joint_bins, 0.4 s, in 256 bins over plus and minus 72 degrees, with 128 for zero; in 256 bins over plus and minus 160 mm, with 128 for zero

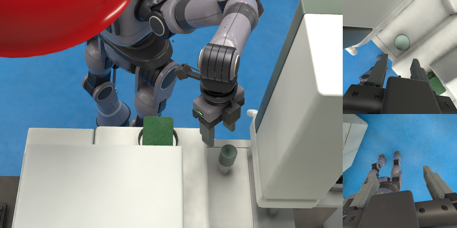R joints 138 44 -97 90 -54 115 -128, 376 -251 1308, 0 0 -100, 0 -100 0, 94. L joints 7 135 -5 62 121 -107 57, 279 621 1343, 1 17 -98, 100 -9 -1, 49. Torso joints 436. Camera 725 873 2243, -39 -34 -86, -71 71 4

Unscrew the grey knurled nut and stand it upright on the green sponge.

128 128 128 128 128 128 128 255 128 126 127 128 127 129 127 123 128
